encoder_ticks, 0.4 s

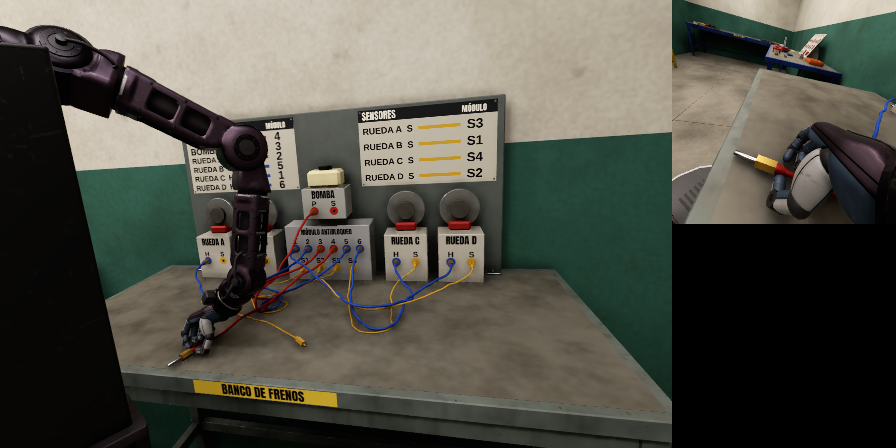R joints 147 119 121 78 -133 -38 -158, 55 -285 0, -8 44 -90, 98 18 0, 11, tips 14 23 90, 15 55 92, 5 37 60, -8 34 52, -18 32 48. Torso joints 937. Base. Camera -701 -34 423, 72 -66 -22, -68 -73 -7
3723,3403,3429,2936,540,1618,250,11,14,23,90,15,55,92,5,37,60,-8,34,52,-18,32,48,937,0,0,2048

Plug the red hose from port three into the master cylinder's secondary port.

3724,3407,3429,2934,540,1619,248,11,14,23,90,15,56,92,5,37,62,-8,34,55,-17,33,49,937,0,0,2048
